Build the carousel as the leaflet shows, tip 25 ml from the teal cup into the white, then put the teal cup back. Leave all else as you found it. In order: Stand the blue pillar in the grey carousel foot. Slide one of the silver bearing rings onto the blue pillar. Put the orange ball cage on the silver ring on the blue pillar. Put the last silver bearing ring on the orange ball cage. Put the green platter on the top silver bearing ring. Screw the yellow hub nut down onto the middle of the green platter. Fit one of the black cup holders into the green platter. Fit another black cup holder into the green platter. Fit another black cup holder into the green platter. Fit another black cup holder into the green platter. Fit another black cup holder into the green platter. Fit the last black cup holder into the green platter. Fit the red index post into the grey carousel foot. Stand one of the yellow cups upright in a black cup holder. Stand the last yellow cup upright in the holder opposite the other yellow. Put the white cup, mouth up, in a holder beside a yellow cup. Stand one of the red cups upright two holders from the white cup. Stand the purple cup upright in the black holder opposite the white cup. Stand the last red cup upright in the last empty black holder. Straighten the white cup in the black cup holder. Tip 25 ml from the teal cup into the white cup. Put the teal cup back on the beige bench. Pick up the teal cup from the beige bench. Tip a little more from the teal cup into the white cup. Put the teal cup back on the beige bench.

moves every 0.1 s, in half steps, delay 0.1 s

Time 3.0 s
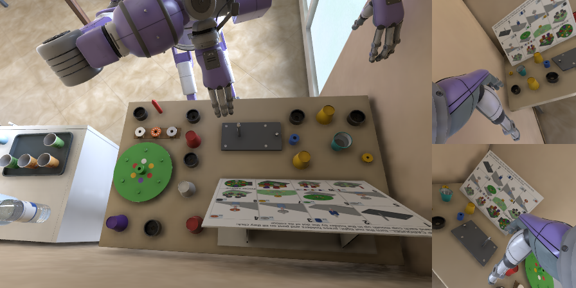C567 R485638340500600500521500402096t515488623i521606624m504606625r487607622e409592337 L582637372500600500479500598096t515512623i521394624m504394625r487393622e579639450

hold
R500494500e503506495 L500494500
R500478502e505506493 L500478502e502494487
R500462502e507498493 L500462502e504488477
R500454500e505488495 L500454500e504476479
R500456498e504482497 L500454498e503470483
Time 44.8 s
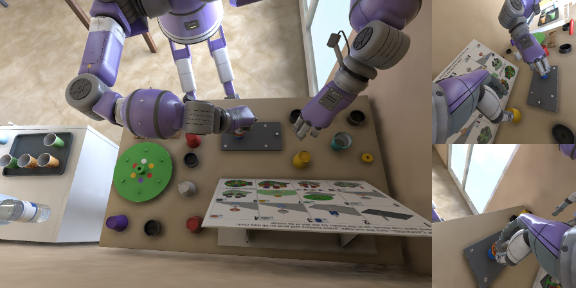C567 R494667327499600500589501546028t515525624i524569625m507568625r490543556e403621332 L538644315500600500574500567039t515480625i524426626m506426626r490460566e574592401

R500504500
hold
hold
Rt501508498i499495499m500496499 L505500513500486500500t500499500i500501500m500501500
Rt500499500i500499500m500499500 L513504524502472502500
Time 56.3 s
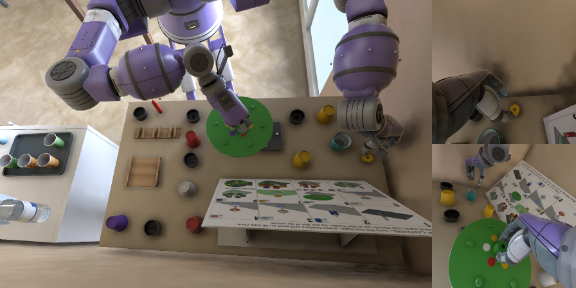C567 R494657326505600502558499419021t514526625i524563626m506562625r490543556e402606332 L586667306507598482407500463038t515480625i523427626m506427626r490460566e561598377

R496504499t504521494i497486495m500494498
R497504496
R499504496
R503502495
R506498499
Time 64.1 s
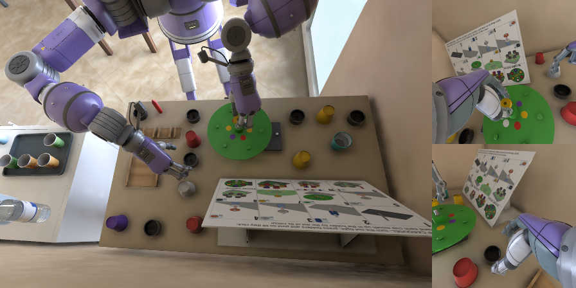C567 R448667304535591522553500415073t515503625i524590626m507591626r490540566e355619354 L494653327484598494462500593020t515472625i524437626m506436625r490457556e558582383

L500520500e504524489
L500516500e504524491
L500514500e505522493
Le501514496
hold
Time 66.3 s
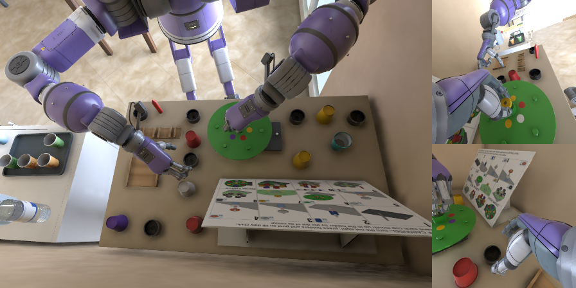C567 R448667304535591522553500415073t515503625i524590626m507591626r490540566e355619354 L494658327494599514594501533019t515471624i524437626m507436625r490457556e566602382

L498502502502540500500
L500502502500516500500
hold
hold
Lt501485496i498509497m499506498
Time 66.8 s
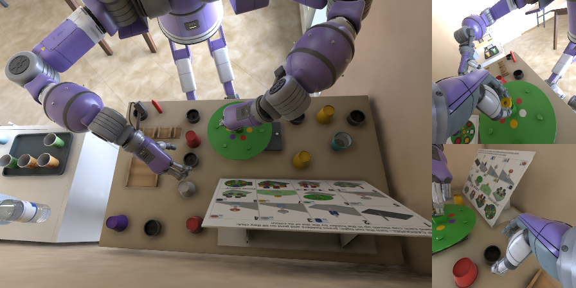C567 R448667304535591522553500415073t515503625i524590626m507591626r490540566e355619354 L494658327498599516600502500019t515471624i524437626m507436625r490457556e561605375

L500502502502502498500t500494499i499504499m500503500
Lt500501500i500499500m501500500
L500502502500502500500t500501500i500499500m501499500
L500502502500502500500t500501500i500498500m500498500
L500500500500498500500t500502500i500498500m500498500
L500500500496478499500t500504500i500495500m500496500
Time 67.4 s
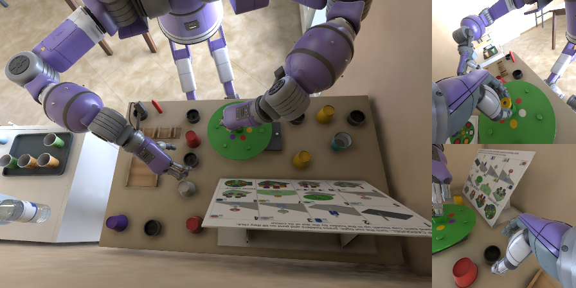C567 R448667304535591522553500415073t515503625i524590626m507591626r490540566e355619354 L494658327499599516600501498024t515474625i524435626m507434625r490457556e561605375

L502498502489454498500t500505500i500494500m500495500r500502505
L503498504487432494500t500502500m499497500r500501505
L500498502489418494500i499498499r500501505
L498498502489424494500t500499500i499500499r500501505
L498496502489436494500r500501505
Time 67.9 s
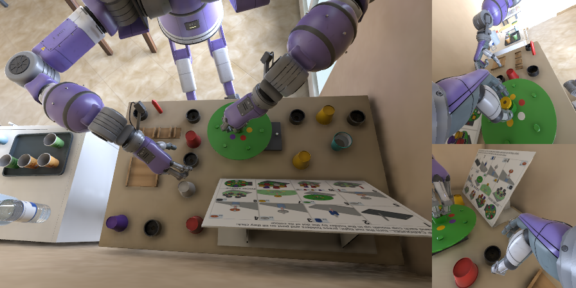C567 R448667304535591522553500415073t515503625i524590626m507591626r490540566e355619354 L494658327497600506587499550033t515478625i524429626m506429625r490459562e568595387

L502498498491458496500
L510502488
L522502490
L531502502
L508500523
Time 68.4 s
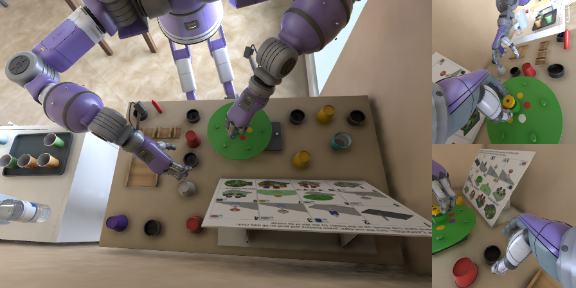C567 R448667304535591522553500415073t515503625i524590626m507591626r490540566e355619354 L496658325499600501572500569032t515477625i523429625m506429625r490459566e567590390

L474500544
L451502544i500508500
L448502528502500500500i500509499m501504499
L465502498i500502500m501507499
L486500468i500499500m500502500
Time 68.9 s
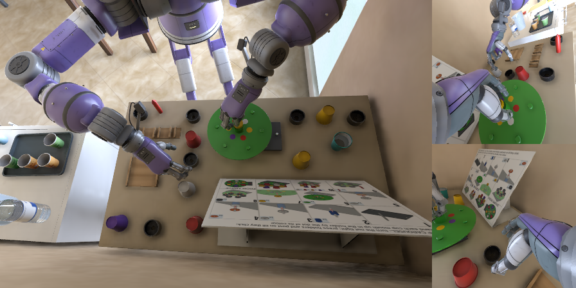C567 R448666304535591522553500415073t515503625i524590626m507591626r490540566e355619354 L489658333499600500572500570032t515477625i524431625m506429625r490459566e565586389

L511502451
L533502451m500499500
L547500460
L550500474t493493499
L537502503
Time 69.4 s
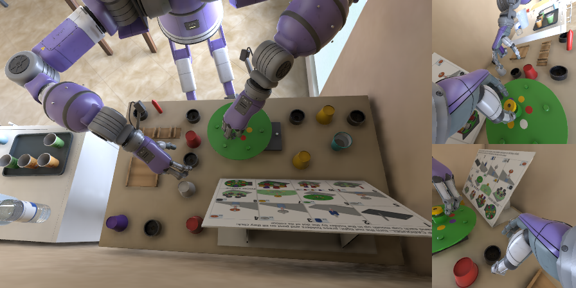C567 R448666304535591522553500415073t515503625i524590626m507591626r490540566e355619354 L494658323499600501572500570036t517481625i524430626m506430626r490459566e565589387

L518500529t500499500
L491498547t501500500e512498522
L463498554e502486512
L448502547e488482492
L449502530i500508499
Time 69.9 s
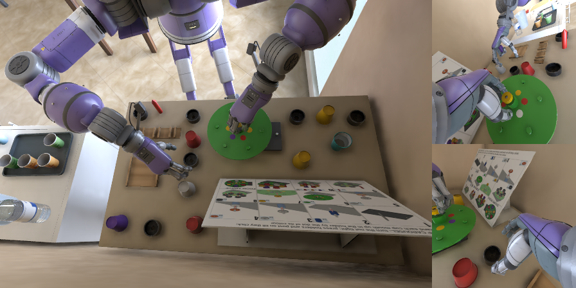C567 R448667304535591522553500415073t515503625i524590626m507591626r490540566e355619354 L494658330499600500572501570036t515476624i524427626m506423627r490459566e568588391

L465500497i500502499m500507498
L485500466m500502499
L509502451i500499500
L533502451
L548500462
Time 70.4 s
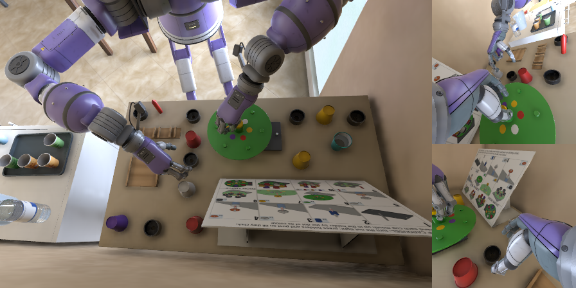C567 R448667304535591522553500415073t515503625i524590626m507591626r490540566e355619354 L489658327499600501572500570032t518478625i524430625m506430625r490459566e564587386

L552500474t492494499
L539502501t496495499
L518500529t499499499
L491498547t501500500
L463500554
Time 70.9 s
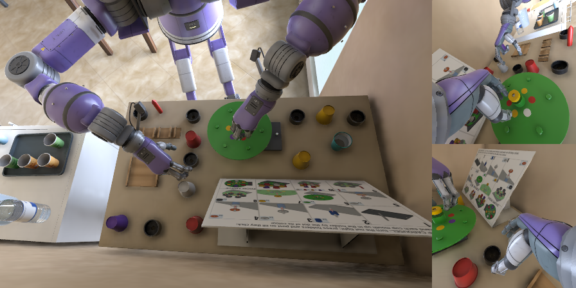C567 R448667304535591522553500415073t515503625i524590626m507591626r490540566e355619354 L499658325499600500572501570033t514476624i523427626m506430625r490459566e569590392

L448502549i501506499
L447504530i500508499e479484477
L463502499i500502500m500507499e478492472
L485500466m500502500e483502473
L511500451500500500500i500499500m500500501
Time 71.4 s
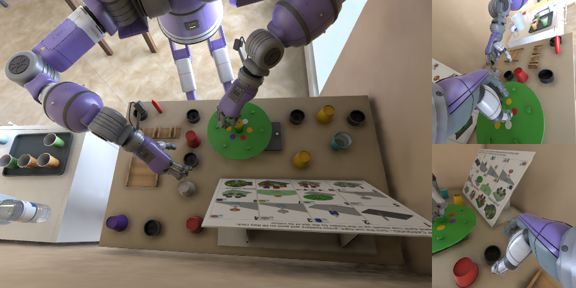C567 R448667304535591522553500415073t515503625i524590626m507591626r490540566e355619354 L489658332500600500572500570031t515477624i524431625m506430625r490459566e565586389

L533500451m500499500
L547500460
L552502474t493493499
L539502501
L518500529t499499500
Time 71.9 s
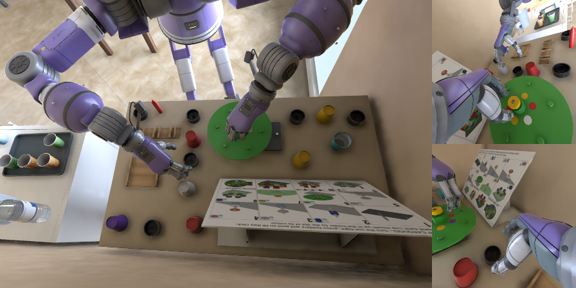C567 R448667304535591522553500415073t515503625i524590626m507591626r490540566e355619354 L497658322499600501572500570033t515478624i524430625m506430625r490459566e566590388

L491498549t501500500
L464500556
L446502549
L447502530i500509499
L463502511i500502500m501507499
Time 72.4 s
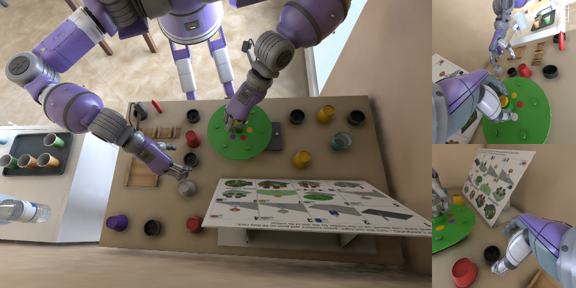C567 R448667304535591522553500415073t515503625i524590626m507591626r490540566e355619354 L492658332500600500572500570034t515476624i524429625m506427626r490459566e566587390

Lm500502500
L496500499
hold
hold
L502500487e501510494
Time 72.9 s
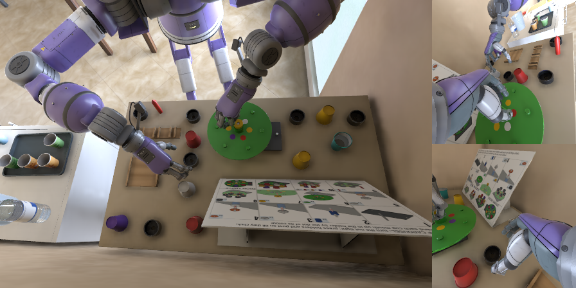C567 R448667304535591522553500415073t515503625i524590626m507591626r490540566e355619354 L488658333500600500572500570031t515476624i524430625m506430625r490459566e565586389

L504500467
L515502452
L531502449
L545500461t497499500
L552500474t492493499
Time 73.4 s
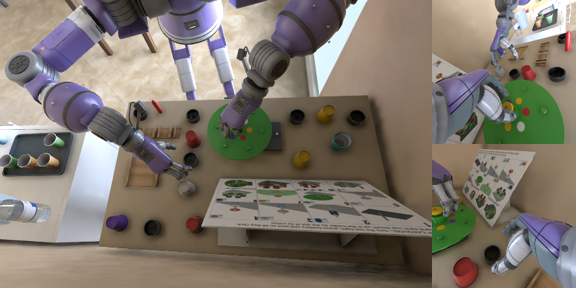C567 R448666304535591522553500415073t515503625i524590626m507591626r490540566e355619354 L493658324500600501572500570038t520484625i524430625m506430625r490459566e564588386

L539502501
L518500529t500499500
L489498547
L463500554
L446502549
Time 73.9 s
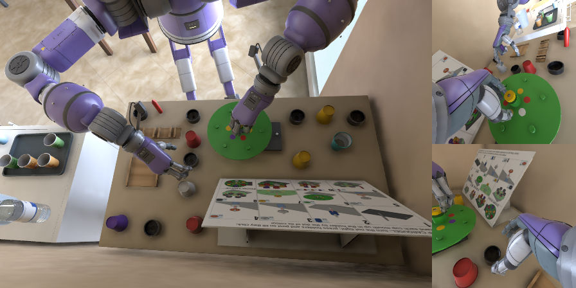C567 R448667304535591522553500415073t515503625i524590626m507591626r490540566e355619354 L496658329499600499571501570036t515477624i524424626m506427626r490459566e569589392

L447502530i500508499
L465502498i500502500
L486500468e485508472
L511502453i500499500e495514483
L533500449e503518493
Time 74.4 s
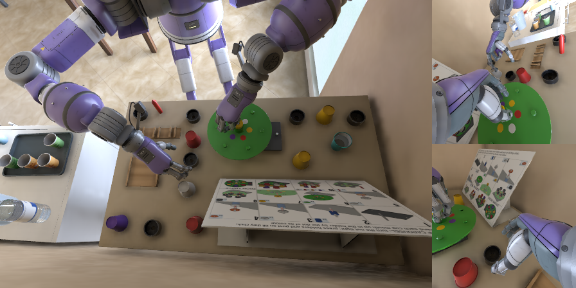C567 R448667304535591522553500415073t515503625i524590626m507591626r490540566e355619354 L489659327500600501572500570033t517478625i524430625m506430625r490459566e564588386

L545500461
L552502474t493493499
L539502501
L518498529t500499500
L491498547
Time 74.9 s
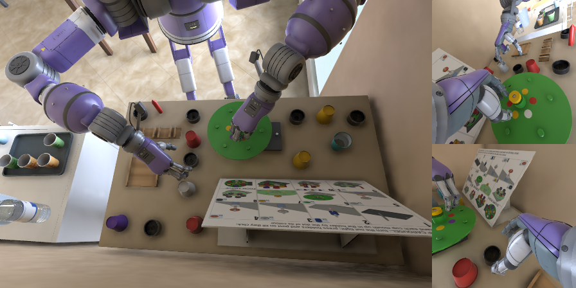C567 R448667304535591522553500415073t515503625i524590626m507591626r490540566e355619354 L499659323499600501572500570031t514476624i524430625m506430625r490459566e568591389

L463500554
L446502549
L449502530i500508499m501503499
L465502498i500502500m501506498
L485502466
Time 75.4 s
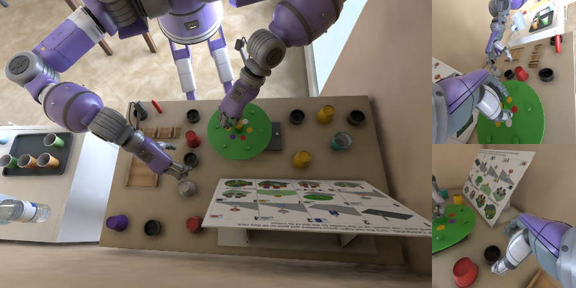C567 R448666304535591522553500415073t515503625i524590626m507591626r490540566e355619354 L489658333500600500572500570032t515477625i524431625m506429625r490459566e566587390

L511502451i500499500
L533500451m500500501
L548500462
L552500474t493493499
L537502501
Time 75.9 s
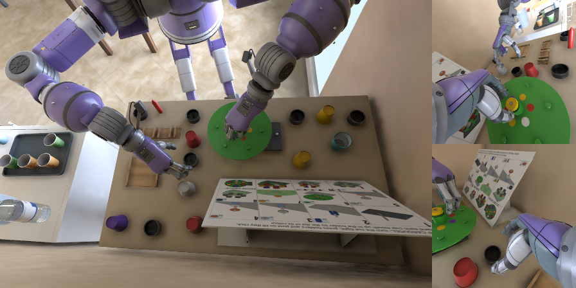C567 R448667304535591522553500415073t515503625i524590626m507591626r490540566e355619354 L496659322499600500572500570034t516479625i524430625m507430626r490459566e565589387

L518500529t500499499e522510528
L491498547t501500500
L463500554
L446502549
L447502530i500508499
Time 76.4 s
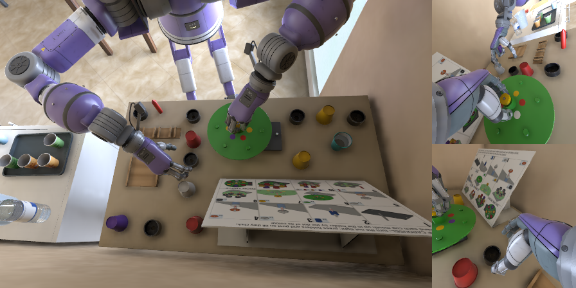C567 R448667304535591522553500415073t515503625i524590626m507591626r490540566e355619354 L494659330499600500572501570036t515476624i524427626m506423627r490459566e569590392

L467500496i500502500m500506498
L485500466
L509502453i500499500
L531500451m500499500
L547500460
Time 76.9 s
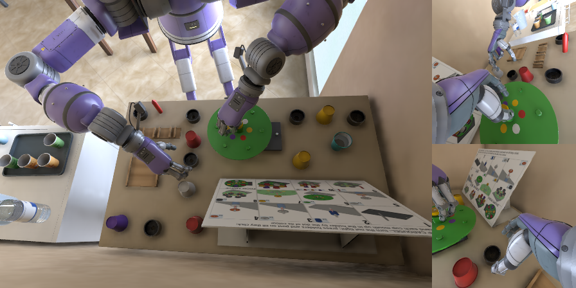C567 R448667304535591522553500415073t515503625i524590626m507591626r490540566e355619354 L490659326500600501572500570034t520479625i524430625m506430625r490459566e564587386

L554500473t493494499
L539502501t496495499
L518500529t499499500
L489498547e512496522
L463500554t501500500e502488510
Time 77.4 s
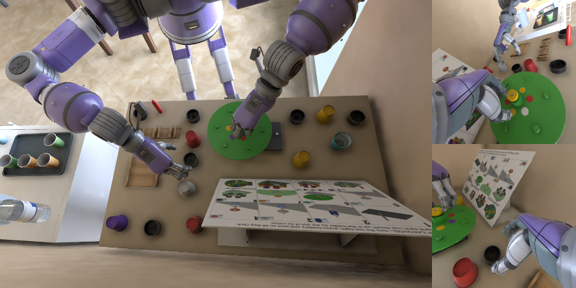C567 R448667304535591522553500415073t515503625i524590626m507591626r490540566e355619354 L499659325499600500572500570033t514476624i524427626m506429625r490459566e568591391

L448502547t501500500i500507499e488482492
L447502530i499508499
L465500498i500502500m500507499
L485500466m500502500
L511502451i500499500
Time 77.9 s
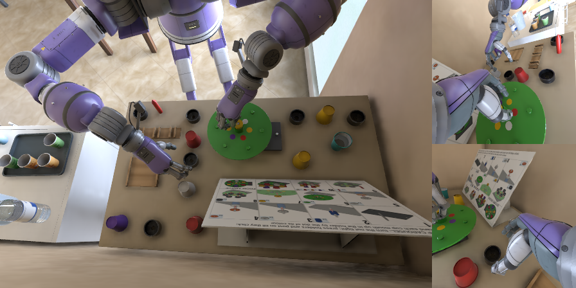C567 R448667304535591522553500415073t515503625i524590626m507591626r490540566e355619354 L489659329500600500572500570031t515477624i524430625m506430625r490459566e564587387

L531500451
L545500461
L552500474t493493499
L525502503t496494499
L486498533t499499500
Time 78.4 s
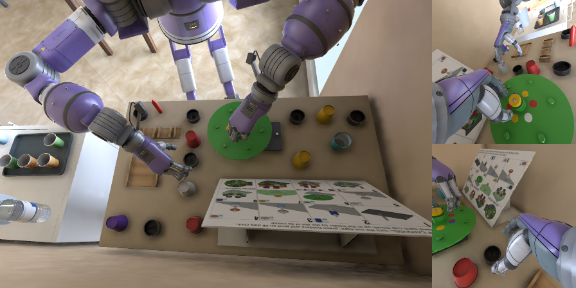C567 R449667304535591522553500415073t515503625i524590626m507591626r490540566e355619354 L498659322499600501572500570031t514476624i524430625m506430625r490459566e567591389

L470498536t501500500
L481500520
hold
hold
Lm500501500
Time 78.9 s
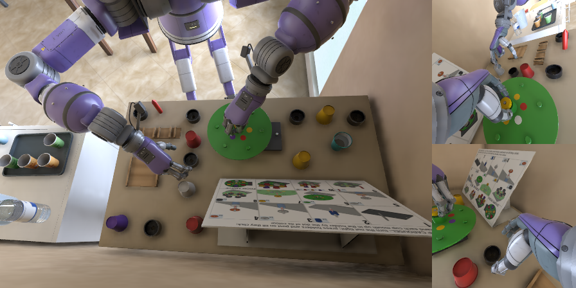C567 R448667304535591522553500415073t515503625i524590626m507591626r490540566e355619354 L494659327500600500572500570031t515476624i524430625m506430625r490459566e566589389

Lt500495500i500504500m500505500
L500498498m500505500
L500498498500502498500i500504500m500505500
Lt500501500i500504500m500506500
L500500500500502500500m500501500
L500500500500506500500i500504500
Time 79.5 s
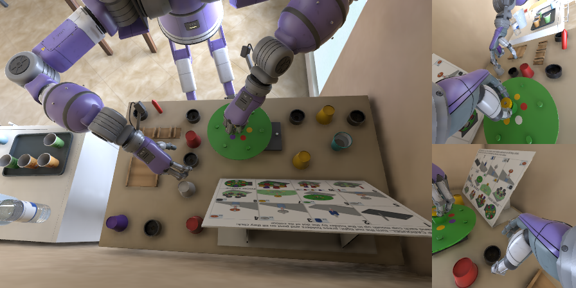C567 R448667304535591522553500415073t515503625i524590626m507591626r490540566e355619354 L494658327500600500573500569023t515474625i524435625m506436626r490459566e566588389

L500500500500522500500t501490498i499503499m500506497
L500500500500540500500t502474492i498511496m499514494r500500497
L500500500500550500500t503467487i498515494m499517492
L500500500500550502500m499516493r500500497
L500500500500532502500t503467486i498516494m499517492r500500497
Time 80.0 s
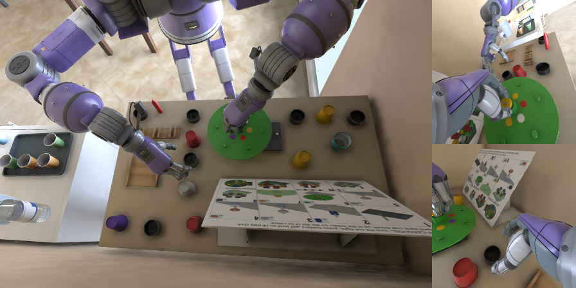C567 R448667304535591522553500415073t515503625i524590626m507591626r490540566e355619354 L494659327501600500587499549019t516471624i523437625m506438625r490459563e567594387

Lt502468487i497515495
Lt502470488m500516493r500500497
Lr500499497
L500500500500504500500
L500500500500522500500r500499498
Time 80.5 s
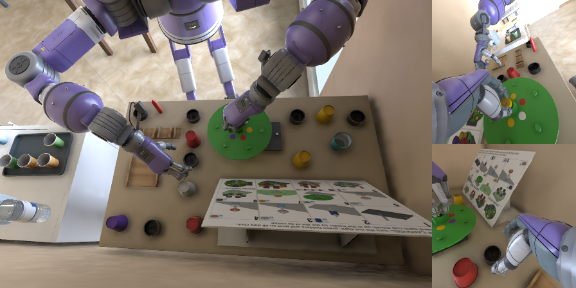C567 R448667304535591522553500415073t515503625i524590626m507591626r490540566e355619354 L494659327500600500593500536018t516471624i523437625m505438625r490459559e567597386

L500500500500542500500
L500500500500552500500t501469488r500499498
L500500500500550500500
L500500500500532500500
hold
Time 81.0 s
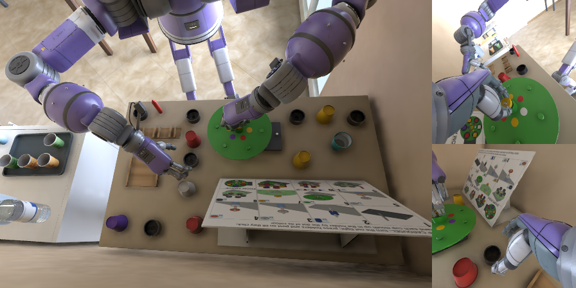C567 R448667304535591522553500415073t515503625i524590626m507591626r490540566e355619354 L494659327500600500600500502018t516471624i523436625m506438625r490457556e564601380

Lt500468486i498516494m500517492
Lt501464483i498519493m500519491
L500500500500502500500t502458478i498522491m499522489
L500500502500512500500i497521491
L500500502500520498500
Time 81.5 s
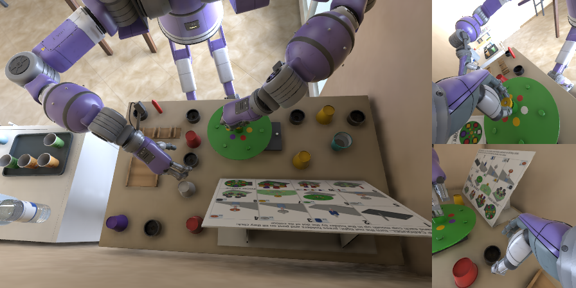C567 R448667304535591522553500415073t515503625i524590626m507591626r490540566e355619354 L494659327499600500600501496018t516471624i526438625m509437626r490457556e563602379

L501500504500524498500
L500500502502522500500
L500500502502514500500
hold
L503500504500502500500
